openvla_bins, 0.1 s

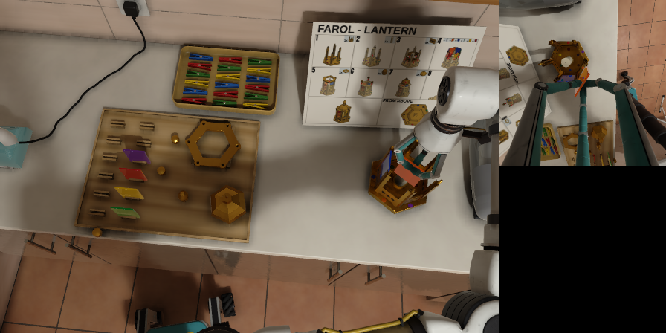R 357 0 962, 5 40 91, -68 69 -27, 0, tips 0 -8 199, 5 3 199, -4 3 199. Base. Camera 2041, 0 -36 -93

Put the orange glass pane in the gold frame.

128 129 130 128 128 128 11 128 128 128 127 127 127 128 128 128 128 128 128
